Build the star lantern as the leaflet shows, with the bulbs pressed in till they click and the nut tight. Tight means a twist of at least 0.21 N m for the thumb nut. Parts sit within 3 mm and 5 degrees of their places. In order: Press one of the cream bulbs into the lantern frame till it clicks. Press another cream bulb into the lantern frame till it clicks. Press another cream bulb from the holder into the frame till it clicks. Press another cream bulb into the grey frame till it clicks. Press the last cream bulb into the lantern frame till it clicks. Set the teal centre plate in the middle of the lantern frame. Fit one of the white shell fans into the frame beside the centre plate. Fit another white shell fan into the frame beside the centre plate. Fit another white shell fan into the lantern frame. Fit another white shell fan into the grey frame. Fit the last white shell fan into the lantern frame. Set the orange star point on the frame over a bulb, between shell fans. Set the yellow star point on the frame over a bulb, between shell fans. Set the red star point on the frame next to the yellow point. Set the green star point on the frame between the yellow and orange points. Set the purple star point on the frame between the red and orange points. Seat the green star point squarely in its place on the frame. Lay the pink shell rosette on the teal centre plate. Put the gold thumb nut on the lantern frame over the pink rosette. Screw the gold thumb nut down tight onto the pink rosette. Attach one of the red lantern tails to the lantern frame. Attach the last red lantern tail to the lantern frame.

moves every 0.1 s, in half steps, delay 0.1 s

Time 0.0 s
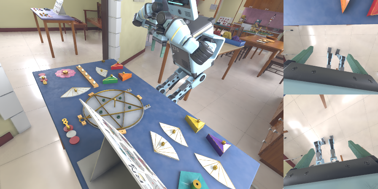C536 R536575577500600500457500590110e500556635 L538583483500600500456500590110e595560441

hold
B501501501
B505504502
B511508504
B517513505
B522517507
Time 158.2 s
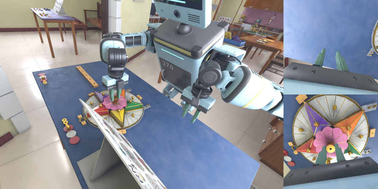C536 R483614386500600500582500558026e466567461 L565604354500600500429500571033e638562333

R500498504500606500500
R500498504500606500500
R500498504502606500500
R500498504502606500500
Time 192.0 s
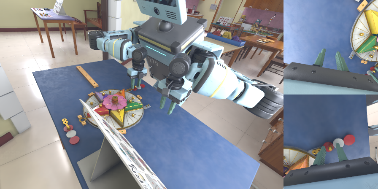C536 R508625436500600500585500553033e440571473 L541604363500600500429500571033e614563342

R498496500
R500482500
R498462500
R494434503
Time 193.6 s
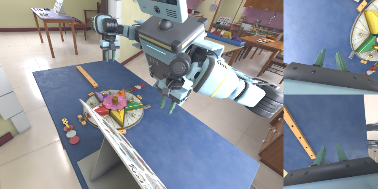C536 R459601470500600500585500553033e428562536 L541604363500600500429500571033e615562342

R424504555
R444510543
R461514526
R481514512
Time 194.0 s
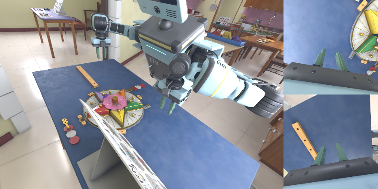C536 R444602481500600500585500553033e434564555 L541604363500600500429500571033e614562342

R491508505
R498502502
hold
hold
hold
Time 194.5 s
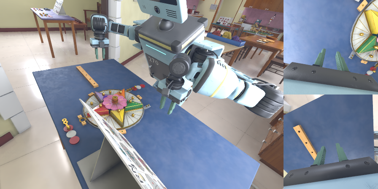C536 R442604482500600500585500553033e435564557 L541604363500600500429500571033e614562342

B504498500
B514491500
B525484500
B531480500
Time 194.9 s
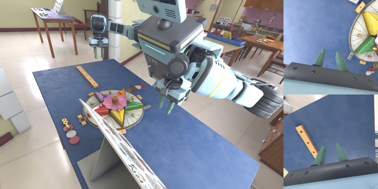C536 R439603481499600500585501553033e433564557 L538604363499600500429500571033e612562342

B527483500
B515491500
hold
hold
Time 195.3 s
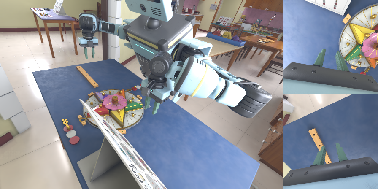C536 R426604480500600500585500553033e420564555 L525604361501600500429500571033e599562340

hold
hold
hold
hold
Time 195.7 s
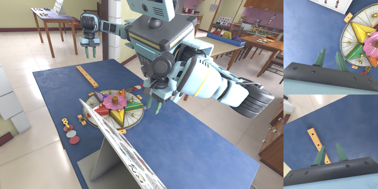C536 R427604480500600500585500553033e420564555 L526604361500600500429500571033e599562340

hold
hold
L488490499
L470480495
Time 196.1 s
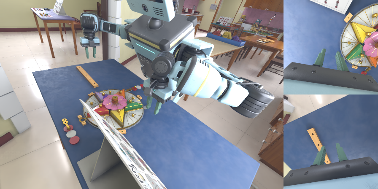C536 R427604480500600500585500553033e420564555 L526604361500600500429500571033e599562340

L439482488
L411492481
L394500478
L386504477e396496494
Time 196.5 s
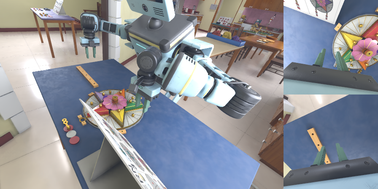C536 R427604480500600500585500553033e420564555 L510601358500600500429500571033e586562337

L384506477
L382506476
L382502474
L382498474
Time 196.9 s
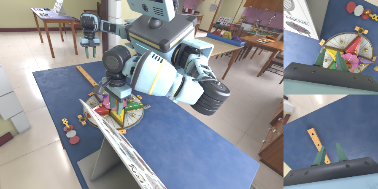C536 R427604480500600500585500553033e420564555 L485602353501600501429500571033e562561338

L382498476
L384502477
L391510479
L401520480498502502500
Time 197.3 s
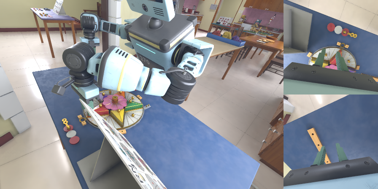C536 R427604480500600500585500553033e420564555 L459602348501600501429500571033e537560346

L417540484
L439564488
L465568493
L484554494
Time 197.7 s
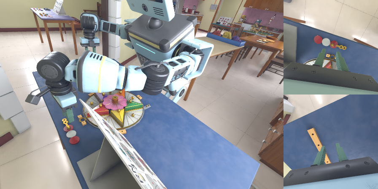C536 R427604480500600500585500553033e420564555 L443612345501600501430500571033e519562358

L494534497
L498516500
L498506500
L500502498
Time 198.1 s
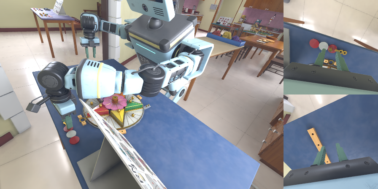C536 R427604480500600500585500553033e420564555 L442619345500600500430500571033e517566360

hold
hold
hold
L498508500
L498518502
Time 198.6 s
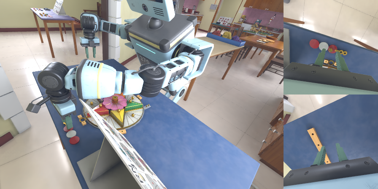C536 R427604480500600500585500553033e420564555 L442619345500600500430500571033e517566360

L500524502
L500524500
L500520500
L498512502
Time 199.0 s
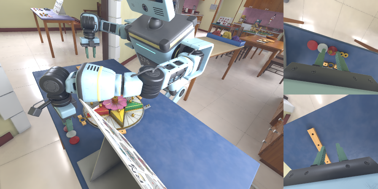C536 R427604480500600500585500553033e420564555 L441624345500600500430500571033e517569360

hold
L500500500
hold
hold
L500500500500500500466
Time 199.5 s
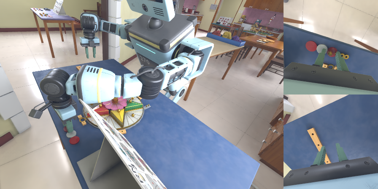C536 R427604480500600500585500553033e420564555 L441625345500600500430500571033e517569360

hold
hold
hold
hold
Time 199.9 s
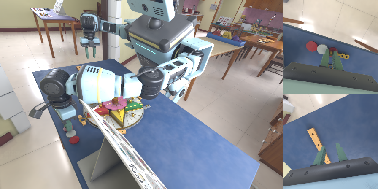C536 R427604480500600500585500553033e420564555 L441625345500600500430500571012e517569360

hold
L500490500
L502472500
L502444500
L502418500
L508400501
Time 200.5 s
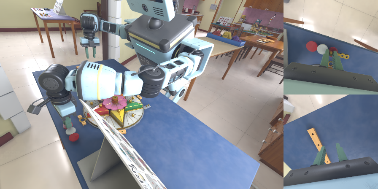C536 R427604480500600500585500553033e420564555 L441619345500600500430500571012e517566360

L518394502
L530394505
L539398508
L557414512
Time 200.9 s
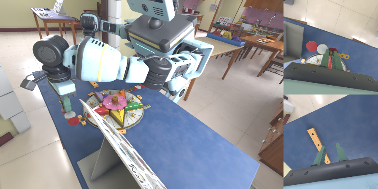C536 R427604480500600500585500553033e420564555 L445596346500600500430500571012e520555357

L583442514e581458452
L603470516e608458444
L613490519e612478449
L614500521e609500456
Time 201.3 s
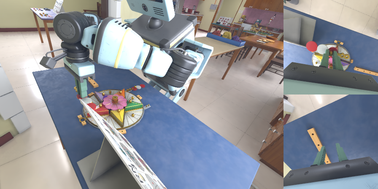C536 R427604480500600500585500553033e420564555 L462582349500600499430500571012e537546348

L614504521e608510464
L614500521e603508474
L617502519e602510482
L615504519e604514488
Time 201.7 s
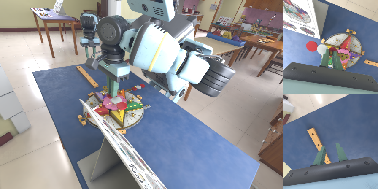C536 R427604480500600500585500553033e420564555 L488581353499600499430500571012e561546340

L611502519e601514496
L607518520e598520502
L598548522e598528508
L577568518
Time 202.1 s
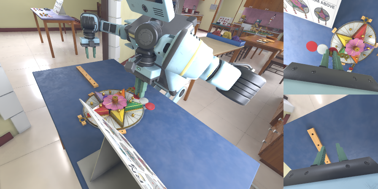C536 R427604480500600500585500553033e420564555 L512583357499600499430500571012e584550338

L547576513
L523570508
L510554505
L504536502
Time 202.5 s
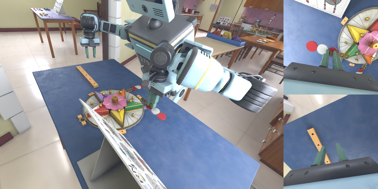C536 R427604480500600500585500553033e420565555 L524599360500600500430500571012e597557340

L502518500
L500506498
L500502500
hold
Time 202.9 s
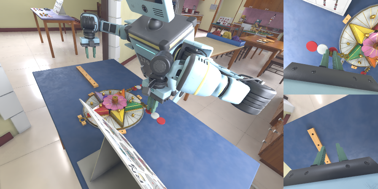C536 R427604480500600500585500553033e420565555 L525604361500600500430500571012e598559340

L500500500
hold
hold
B496502500
B486507500
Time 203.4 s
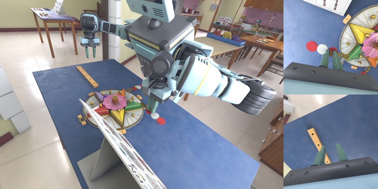C536 R427604480500600500585500553033e420565555 L525604361500600500430500571012e598559340

B472513500
B460519499
B453523499
B452523499
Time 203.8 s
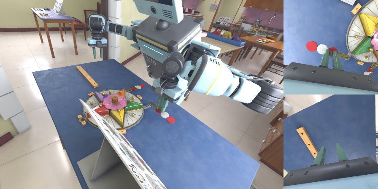C536 R442604484500600500585500553033e432565558 L539604364500600500430500571012e610559343

B457521499
B467516500
B479510500
hold
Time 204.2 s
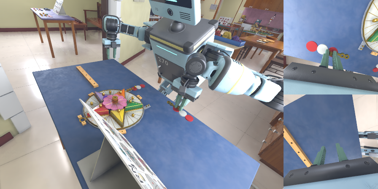C536 R462603489499600500585501553033e453565563 L559604369500600500430500571012e630559348

hold
hold
hold
hold
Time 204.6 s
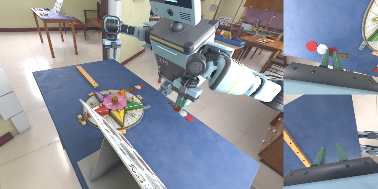C536 R461604488500600500585500553033e455565564 L558604369500600500430500572012e632559348

hold
hold
L493490509500494500500
L486480521500484500500
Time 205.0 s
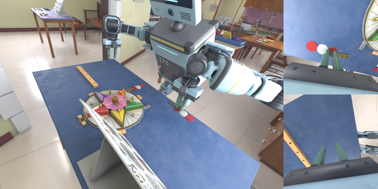C536 R461604489500600500585500553033e455565564 L558604369500600500430500571012e632559348

L472484537500466500500
L461496554500446500500
L454500560500432500500
L456502560500424500500e424480495
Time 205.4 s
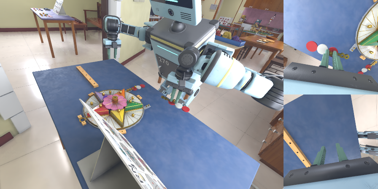C536 R462604489500600500585500553033e455565564 L552601379500600499411501545012e623556346

L458508558502422500500e428480499
L461516554502422502500e434488502
L463528551500420502500e433494504
L467536547500424500500
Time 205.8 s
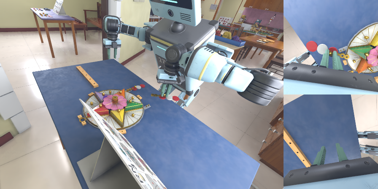C536 R462604489500600500585500553033e455565564 L542604391500600500401500487012e606553346

L472546537500432500500
L477550528500440502500
L484546521500454502500
L491540513500468500500
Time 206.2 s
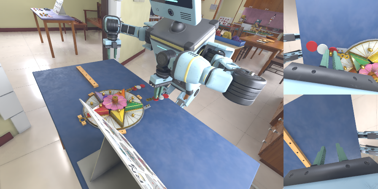C536 R462604489500600500585500553033e455565564 L537614399500600500419500442012e594555347

L493528507500480500500
L498514504500490500500
L500506502
L500502500
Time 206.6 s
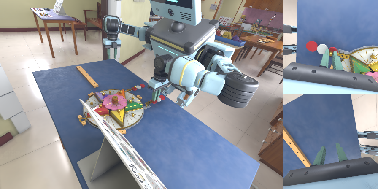C536 R462604489500600500585500553033e455565564 L535619401500600500427500431012e590559347

hold
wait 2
L502506504
L501510508500498500500
L501510506
